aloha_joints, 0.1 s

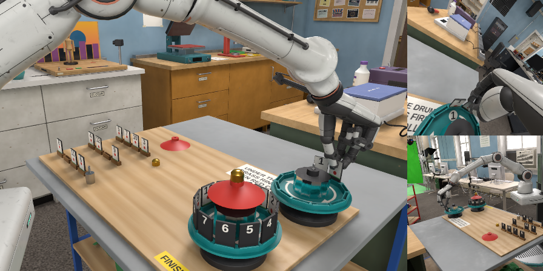R joints -4 49 64 -3 31 -16, 887 94 134, 6 0 -100, 99 15 5, 0, tips 21 56 176, 33 76 178, 9 77 178, -14 60 80, -31 59 72. Torso joints 518. Base. Camera 335 -515 465, 29 89 -34, 95 -31 2
[-0.078, 0.847, 1.125, -0.059, 0.544, -0.272, 0.00, 0.021, 0.056, 0.176, 0.033, 0.076, 0.178, 0.009, 0.077, 0.178, -0.014, 0.060, 0.080, -0.031, 0.059, 0.072, 0.518, 0.000, 0.000, 0.000]

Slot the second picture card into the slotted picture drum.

[-0.076, 0.860, 1.122, -0.003, 0.541, -0.355, 0.00, 0.022, 0.065, 0.174, 0.033, 0.071, 0.176, 0.009, 0.072, 0.176, -0.015, 0.060, 0.080, -0.031, 0.059, 0.072, 0.518, 0.000, 0.000, 0.000]
